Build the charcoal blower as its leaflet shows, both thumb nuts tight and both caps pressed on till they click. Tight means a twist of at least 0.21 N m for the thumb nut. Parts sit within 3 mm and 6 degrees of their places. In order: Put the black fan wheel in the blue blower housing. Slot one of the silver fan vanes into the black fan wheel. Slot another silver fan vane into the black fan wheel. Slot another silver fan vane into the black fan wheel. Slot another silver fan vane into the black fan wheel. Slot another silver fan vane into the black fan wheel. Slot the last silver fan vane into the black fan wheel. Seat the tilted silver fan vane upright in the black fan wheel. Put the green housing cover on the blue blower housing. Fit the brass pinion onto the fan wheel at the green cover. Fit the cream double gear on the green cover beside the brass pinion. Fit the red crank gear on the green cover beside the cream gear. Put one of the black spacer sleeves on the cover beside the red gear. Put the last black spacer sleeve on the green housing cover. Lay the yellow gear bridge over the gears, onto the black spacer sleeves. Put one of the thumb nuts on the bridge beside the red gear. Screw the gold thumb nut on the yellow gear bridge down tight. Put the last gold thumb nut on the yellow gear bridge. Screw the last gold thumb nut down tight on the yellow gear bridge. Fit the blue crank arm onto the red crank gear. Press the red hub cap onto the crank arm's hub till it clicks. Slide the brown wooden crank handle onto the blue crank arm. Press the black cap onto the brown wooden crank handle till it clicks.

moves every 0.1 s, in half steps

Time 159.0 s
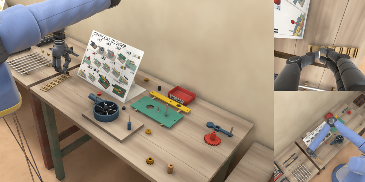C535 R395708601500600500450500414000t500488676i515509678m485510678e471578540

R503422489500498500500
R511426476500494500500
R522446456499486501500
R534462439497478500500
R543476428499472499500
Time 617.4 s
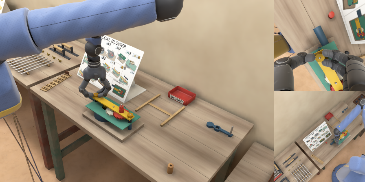C535 R456700522500600500597500523016t500478658i515516660m485517660e522561458

R497498500501586499500e503510494
R496496501500586500500t500513494i500490496m500490495e503510492
R497496503500586500500e503512489
R499496501500586500500e505512490
R497496500500586500500m500489495e505512490
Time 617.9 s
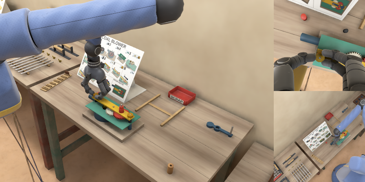C535 R456700523500600500589500454015t500479658i515516660m485517660e523563457

R497496500500586500500e505512490
R497496500500586500500e503514489
R497498500500586500500e503514489
R497498500500586500500e503512489
R496498501500586500500e505512490
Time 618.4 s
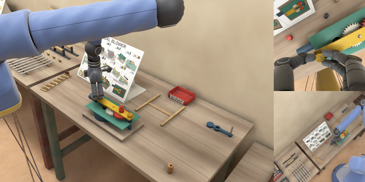C535 R456700523500600500530500405015t500479658i515516660m485517660e524565456

R496498501500586500500e505514490
R496496501500588500500e503514489
R496496501500586500500e502512490
R496498501500566500500
R494496500501544499500
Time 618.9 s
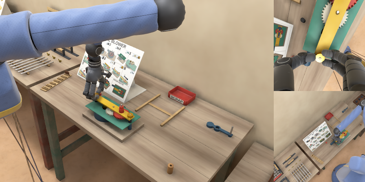C535 R456700523500600500456500410015t500479658i515515660m485518660e524568454

R497498500500494500500
R496498501
hold
hold
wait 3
R496498501500504500500
